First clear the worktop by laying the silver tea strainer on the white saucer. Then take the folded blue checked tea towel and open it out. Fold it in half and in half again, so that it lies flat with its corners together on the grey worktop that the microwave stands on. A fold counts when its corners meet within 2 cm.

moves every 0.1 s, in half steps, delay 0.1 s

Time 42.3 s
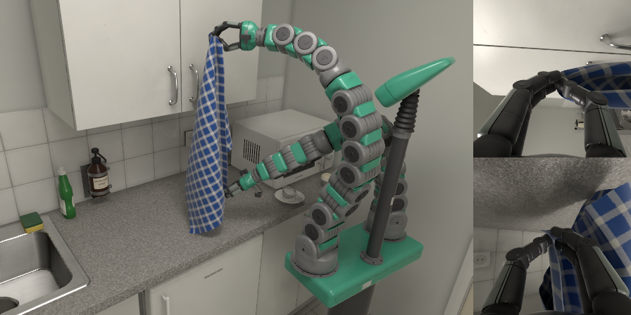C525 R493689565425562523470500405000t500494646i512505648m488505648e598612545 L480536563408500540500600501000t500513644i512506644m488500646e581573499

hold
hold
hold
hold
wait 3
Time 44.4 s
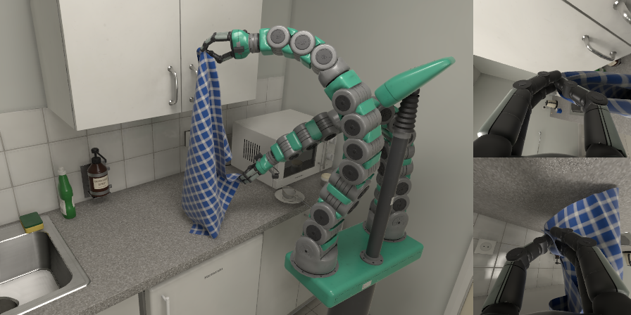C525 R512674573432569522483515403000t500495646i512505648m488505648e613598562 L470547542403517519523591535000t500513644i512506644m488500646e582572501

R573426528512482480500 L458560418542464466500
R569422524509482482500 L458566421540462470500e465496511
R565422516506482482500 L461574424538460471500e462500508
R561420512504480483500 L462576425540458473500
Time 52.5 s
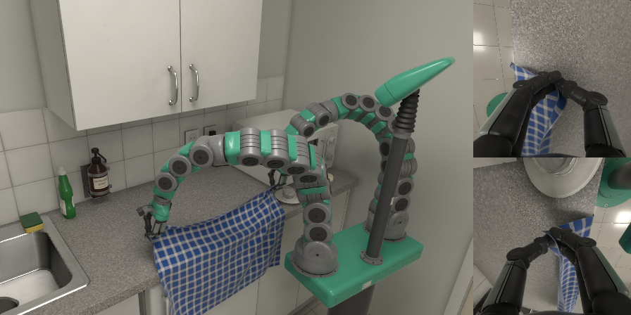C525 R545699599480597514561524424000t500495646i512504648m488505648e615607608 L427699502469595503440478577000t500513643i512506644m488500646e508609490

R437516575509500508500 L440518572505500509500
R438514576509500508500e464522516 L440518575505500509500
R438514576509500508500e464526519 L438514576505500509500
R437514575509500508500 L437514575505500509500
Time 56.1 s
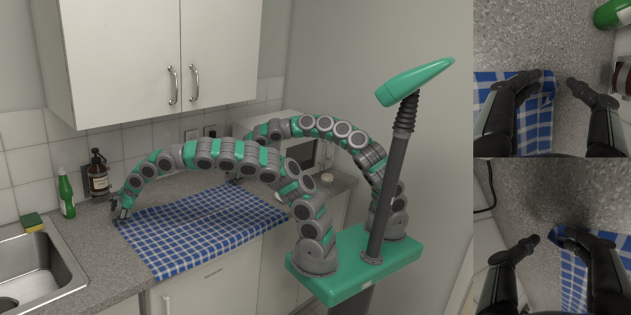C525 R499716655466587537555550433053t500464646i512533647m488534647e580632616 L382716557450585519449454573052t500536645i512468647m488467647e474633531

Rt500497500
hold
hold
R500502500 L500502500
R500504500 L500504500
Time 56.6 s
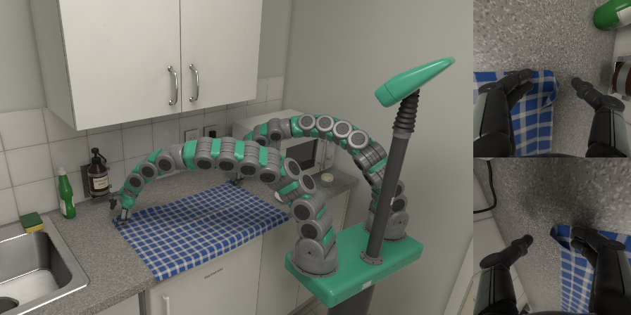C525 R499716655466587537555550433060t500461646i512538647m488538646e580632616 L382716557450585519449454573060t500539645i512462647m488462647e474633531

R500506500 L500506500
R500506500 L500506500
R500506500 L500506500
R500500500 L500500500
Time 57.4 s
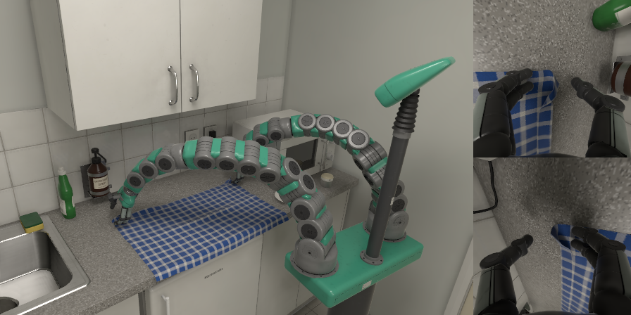C525 R499714655466587536555550433060t500461646i512538647m488538646e580631616 L382714557450585518449454573060t500539645i512462647m488462647e474633531

R516454479 L515452480503500497500
R529460463496500501500 L528460462503502495500
R542468447 L542474444506502492500
R555480432494500502500e560464500 L554484430508504491500
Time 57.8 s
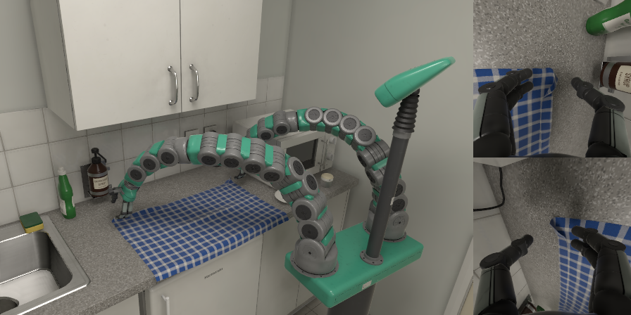C525 R505704647465587536554549432060t500461646i512538647m488538646e588621614 L388704550453586521448454572060t500539645i512462647m488462647e480625522

R563488422491500502500e565468501 L559488418508504488500
R568490416490500500500e563468495 L564494414510504487500
R569492417490500500500 L567494414510504487500
R569494417490500500500 L565496413510504487500
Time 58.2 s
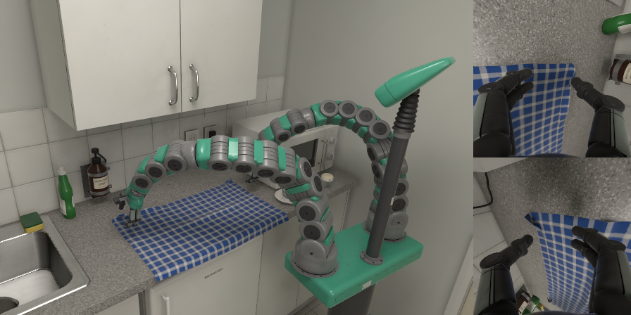C525 R520702629463587532553548430060t500461646i512538647m488538646e602614612 L401702532460587528446453570060t500539645i512462647m488462647e489622502

R568492416490500500500 L564496411510504487500
R566496417490500500500 L564496414508504488500e543508420
R566502420492500499500 L562502418507504489500
R562506424e541486474 L557510422504504492500
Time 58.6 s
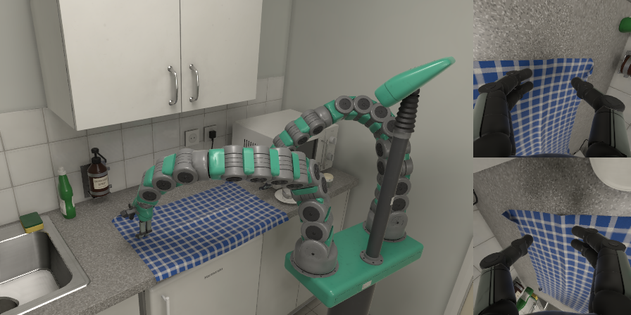C525 R534702612462588528552546428060t500461646i512538647m488538646e613607605 L415701514467588535445452568060t500539645i512462647m488462647e499623484

R558516426 L557516425502502493500
R557520430496500498500 L555524432e540502441
R553524433 L552526434
R552526434 L551526433e539504450
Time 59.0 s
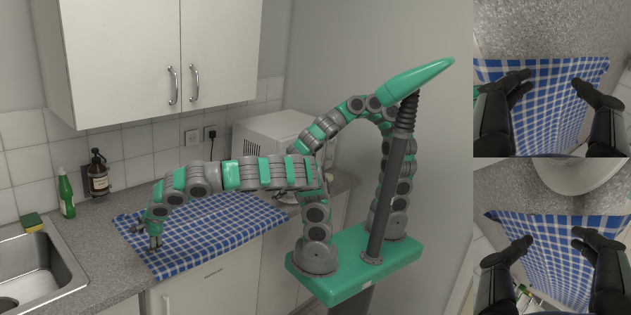C525 R545705598462588527552545427060t500461646i512538647m488538646e618605598 L426705500469588536444453568060t500539645i512462647m488462647e506623474

R555528434 L552526434e540506451
R552524437 L550526438e540510454
R545522442 L542520444e535510461
R534516456 L533516458e524502473
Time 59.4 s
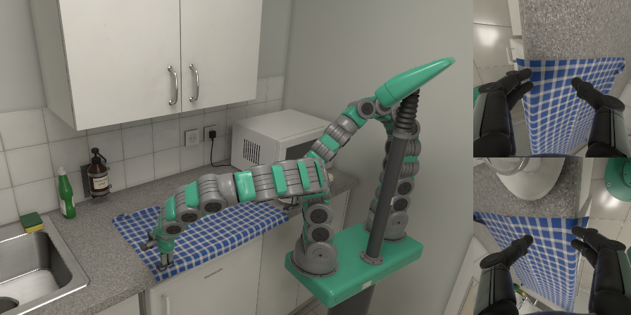C525 R558711583462588527552544427060t500461646i512538647m488538646e624603582 L438711485470588536444453568060t500539645i512462647m488462647e518626461

R523512471 L521510472e513498484
R513508484 L511506485e505498493
Le500498497
R502500499
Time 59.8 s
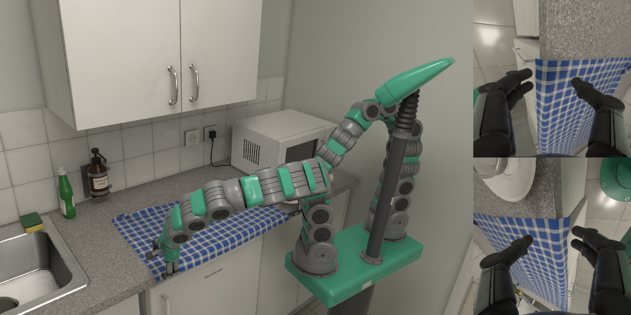C525 R561713579462589526552544427060t500461646i512538647m488538646e625603579 L441712481470588536444453568060t500539645i512462647m488462647e520625459

hold
Rt500499500 Lt500501500
R500504500t500494500i500506500m500506500 L500504500t500506500i500494500m500494500
R498512501t500490500i500510500m500510500 L498510501t500510500i500490500m500490500
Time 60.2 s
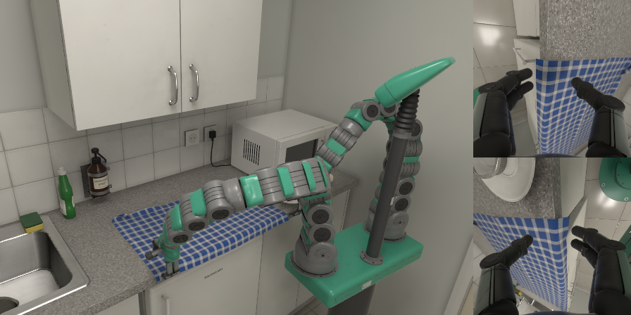C525 R561713579462589526552544427060t500461646i512538647m488538646e625603579 L441712481470588536444453568061t500539645i512462647m488462647e520625459

R497520503 L497518503
R495526504 L495526504501500502500
R495528504 L494530505
R497528505501500502500 L495532507
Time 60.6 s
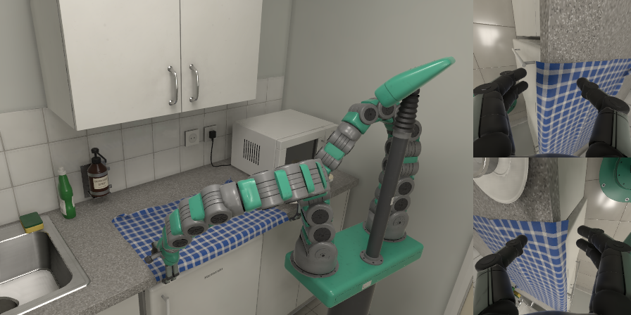C525 R560718580463589526552544427079t500451646i512547647m488548646e621605575 L440718482470588537444452568079t500549645i512452647m488453647e518629458

R495530504 L495532507
R494530505 L494530505501500502500
R494526508 L494524508
R490518510 L493516511
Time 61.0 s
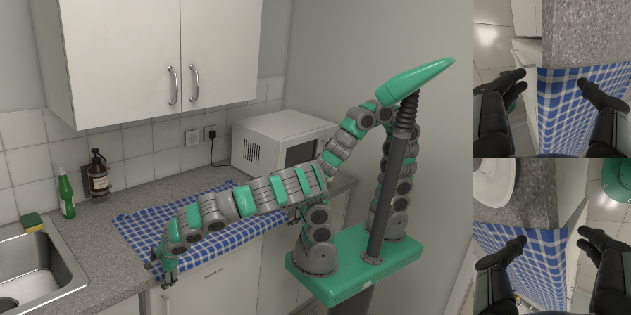C525 R559725581462589527552544427079t500451646i512548647m488548646e617609569 L438724484469588537444452568080t500549645i512452647m488452647e515633458

R489510515501500502500 L490510513
R487502519 L490504516
R484500518 L490502516
R484500518 L487502516
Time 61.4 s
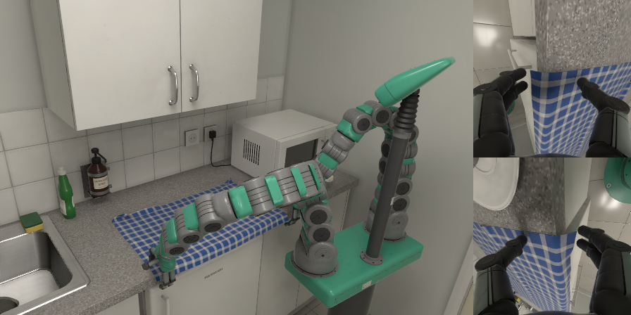C525 R557726584462588528552545427079t500451646i512548647m488548646e615610568 L436725486469588537444452568080t500549645i512452647m488452647e513633459

R487502516 L489502515
R490502510 L493502511
R494500508 L495500507
L497500503
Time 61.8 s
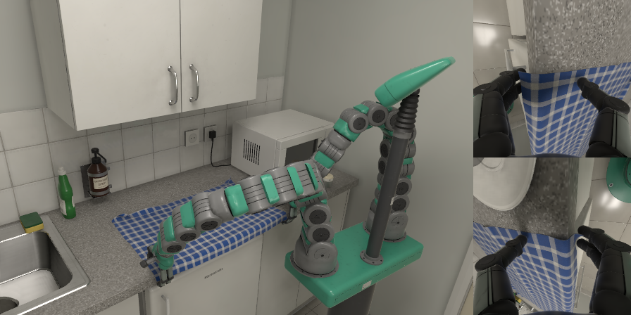C525 R554726587462588527552545427079t500451646i512548647m488548646e613610571 L434726489469588537444452568080t500549645i512452647m488452647e511633461

hold
hold
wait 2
R502502499t500494500i500506500m500506500
R502506499t500491500i500509500m500509500
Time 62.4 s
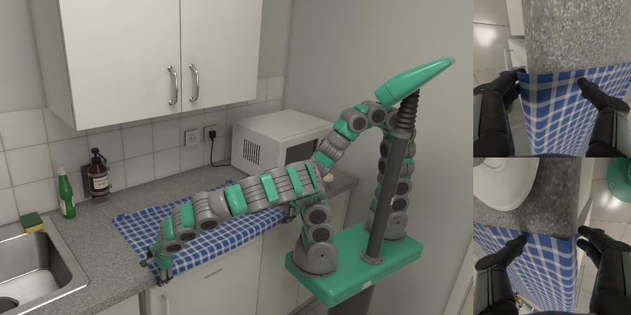C525 R554726588462588527552545427080t500451646i512548647m488548646e613610572 L434726489469588537444452568080t500549645i512452647m488452647e511633461

R502508499
R500506500
R495504504
R494502508
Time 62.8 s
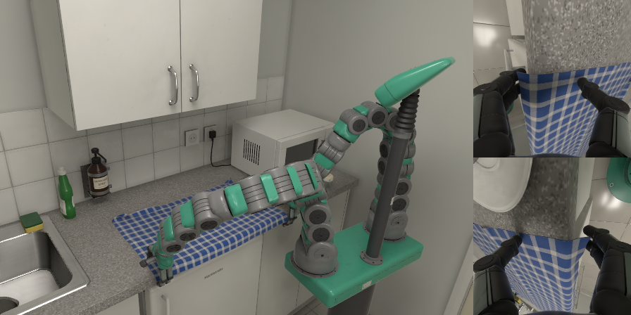C525 R554728588462588527552545427096t500443646i512556647m488556646e612611570 L434726489469588537444452568080t500549645i512452647m488452647e511633461

R496500508
R497500505
hold
hold
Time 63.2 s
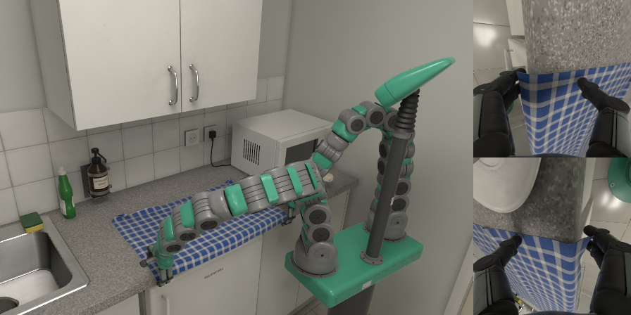C525 R553728589462588527552545427097t500442646i512556647m488556646e611611571 L434726489469588537444452568080t500549645i512452647m488452647e511633461

hold
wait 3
R502494499t500503500i500499500m500498500 L502496496t500497500i500501500m500501500
R505486496t500506500i500496500m500495500 L505492493t500494500i500505500m500505500
R503484495m500495500 L505488493
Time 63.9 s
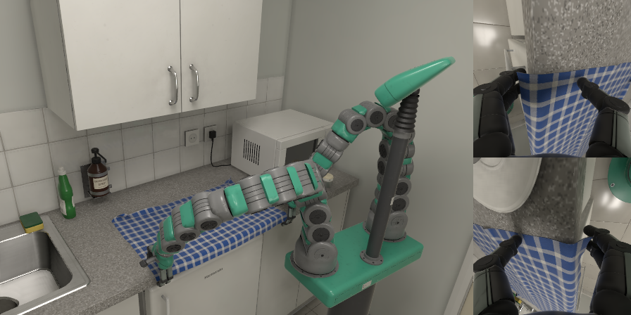C525 R553727589462588527552545427095t500444646i512556647m488556646e612610572 L434725489469588537444452568078t500547645i512452647m488453647e511633461

R502484496i500495500m500494500 L505488496i500505500m500505500
R502484496i500495500m500494500 L503488497t500496500i500505500m500505500
R503484495t500501500i500495500m500494500 L503488497t500496500i500505500m500505500
R503484495500500500500t500502500i500495500m500494500 L503488495t500495500i500505500m500505500
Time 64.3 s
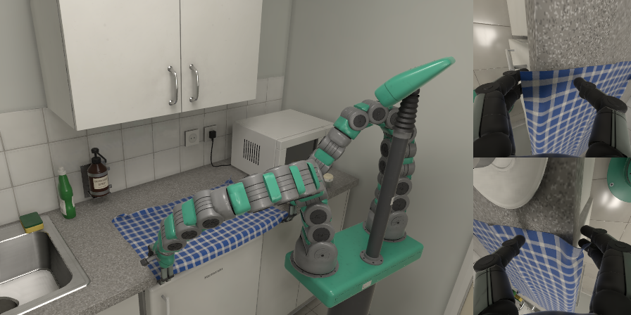C525 R554724588462588527552545427085t500448646i512551647m488550646e614609574 L435723488469588537444452568068t500543645i512458647m488458647e512631461

R502484496t500503500i500495500m500495500 L503488495t500495500i500505500m500505500
R502484496t500504500i500495500m500495500 L502488496t500495500i500505500m500505500
R503484497t500504500i500495500m500495500 L502488496t500495500i500505500m500505500
R502488499t500504500i500495500m500495500 L500490497t500495500i500505500m500505500
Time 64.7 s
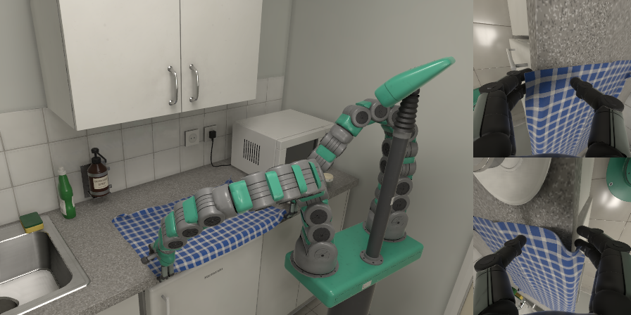C525 R554720587461588527552545427075t500451646i512545647m488543646e617607578 L436720487469588537444452568055t500536645i512464647m488464647e514630461

R500494500t500503500i500495500m500495500 L500494500t500495500i500505500m500505500
R500496500t500504500i500495500m500495500 L498496501t500495500i500505500m500505500
R500496500t500504500i500495500m500495500 L498496501t500495500i500506500m500506500
Rt500505500i500495500m500495500 L500498500t500495500i500506500m500506500
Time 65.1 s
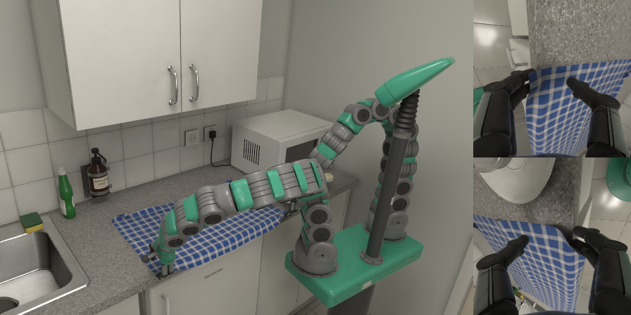C525 R554718587462588527552545427065t500456646i512539647m488537646e618606579 L436719487469588537444452568043t500530645i512470647m488470647e514629461

R500502497t500505500i500495500m500495500 L500500497t500495500i500506500m500506500
R502502496t500505500i500495500m500495500 L502502496t500495500i500506500m500506500
R503502495t500505500i500495500m500495500 L502504496t500495500i500506500m500506500
R503504495t500505500i500495500m500495500 L503504495t500495500i500506500m500506500
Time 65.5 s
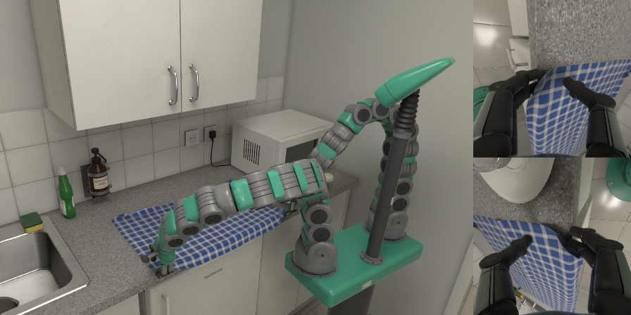C525 R555718586461588527552545427054t500461646i512533647m488532646e618606578 L436719486469588537444452568030t500524645i512477647m488477647e514629460

R503504495t500505500i500495500m500495500 L505502496t500495500i500506500m500506500
R505502496t500505500i500495500m500495500 L505502496t500495500i500506500m500506500
R503502497t500505500i500495500m500495500 L503504495t500495500i500506500m500506500
R502504496t500505500i500495500m500495500 L502504496t500495500i500506500m500506500
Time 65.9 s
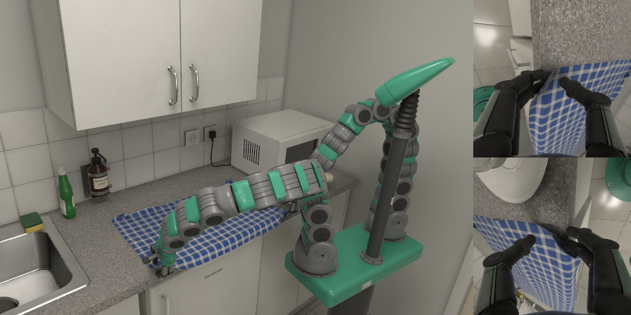C525 R556719585461588527552545427042t500467646i512528647m488526646e618606576 L437720485469588537444452568017t500518645i512484647m488484647e515630460

R503504495t500505500i500495500m500495500 L503502497t500495500i500506499m500506499
R505502496t500505500i500495500m500495500 L505502496t500495500i500506499m500506499
R503502497t500505500i500495500m500495500 L505504496t500495500i500506500m500506500
R502502496t500505500i500495500m500495500 L505504496t500495500
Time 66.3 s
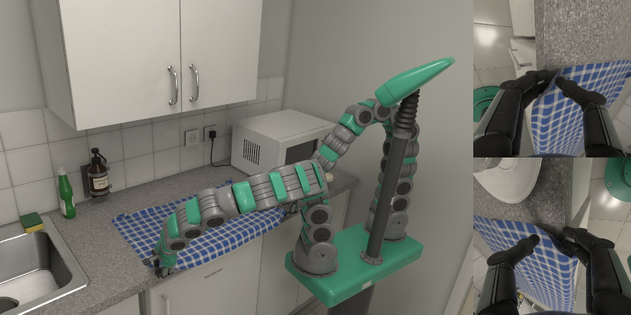C525 R556719584461588527552545427031t500473646i512522647m488520646e618606575 L438720484469588537445452568005t500512645i512490646m488490646e516630459

R503502495t500505500i500499500m500495500 L502502496t500495500i500505500m500505500
R503504495t500505500m500495500 L500502497t500495500i500505500m500506500
R503504495t500505500m500495500 Lt500495500i500506500m500506500
R503502495t500505500m500495500 Lt500494500
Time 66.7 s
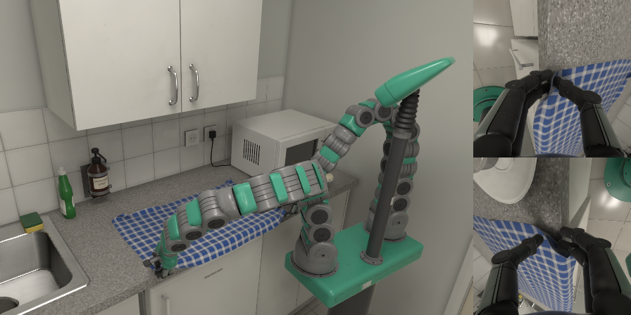C525 R557720583462588527552545427021t500479646i512520647m488515647e619607573 L438721484469588537444452568000t500508646i512494647m488495647e516630459

R503502495t500505500m500495500 Lt500497499i500503499m500503499
R502502496t500505500m500495500 Lt500490495i500509496m500509496
R502502496t500505500m500495500 Lt500484491i500514493m500514493
Rt500505500m500495500 Lt500480490i500517492m500517492
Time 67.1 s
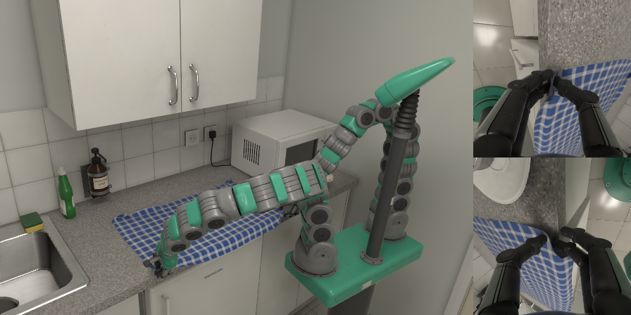C525 R558721582462588527552545427013t500485646i512520647m488510647e619607572 L438721484469588537444452568000t500508647i512495648m488496648e516630459

R502502499t500505500m500495500
Rt500505500m500495500
Rt500505500m500494500
Rt500506500
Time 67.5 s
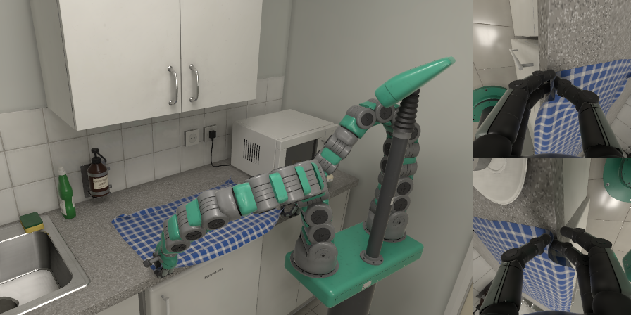C525 R558721582462588527552545427005t500490646i512520647m488505647e619607572 L438721484469588537444452568000t500506646i512497647m488497648e516630459

Rt500506499
hold
Rt500508496i500494498m500491496
Rt500514493i500489497m500486494
Rt500518490i500487495m500483491
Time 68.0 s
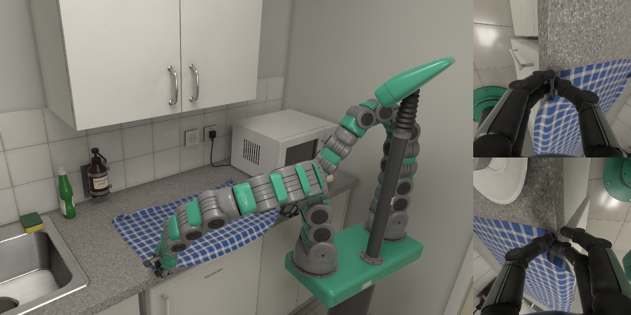C525 R558721582462588527552545427000t500493646i512518646m488504648e619607572 L438721484469588537444452568000t500506646i512497647m488497648e516630459

Ri500491497
Ri500495498
hold
hold
hold
